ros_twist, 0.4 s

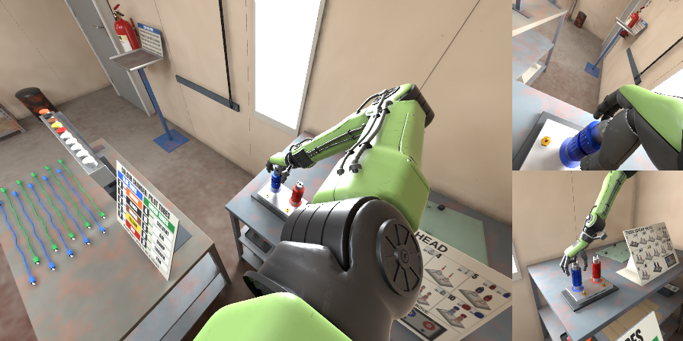R 354 -533 972, -1 -2 -100, 97 -25 0, 61, tips 15 9 124, 24 85 126, 6 84 125, -10 40 66. Base. Head -52 50. Camera 98 -61 1633, 39 -51 -77, -79 -61 0

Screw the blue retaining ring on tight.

twist: {linear: {x: -0.002, y: 0.000, z: 0.005}, angular: {x: 0.00, y: -0.02, z: 0.56}}
gripper: {position: 0.061}
thumb: {thumb_x: 0.000, thumb_y: 0.000, thumb_z: 0.000}
index: {index_x: 0.000, index_y: 0.000, index_z: 0.000}
middle: {middle_x: 0.000, middle_y: 0.000, middle_z: 0.000}
ring: {ring_x: 0.000, ring_y: 0.000, ring_z: 0.000}
cmd_vel: {linear: {x: 0.000, y: 0.000}, angular: {z: 0.000}}
head: {pan: 0.00, tilt: 0.00}
